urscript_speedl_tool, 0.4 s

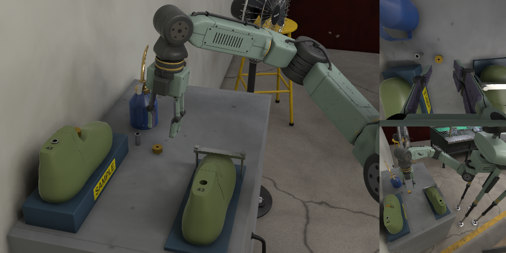R -53 550 946, -9 100 3, 93 10 -35, 48. Base. Camera 1539, 1 51 86, 100 -2 0

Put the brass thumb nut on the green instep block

speedl(in_tool([0.022, -0.039, 0.042, -0.21, 0.00, 0.04]), a=5)
rq_move(153)
set_base([0.000, 0.000, 0.000])
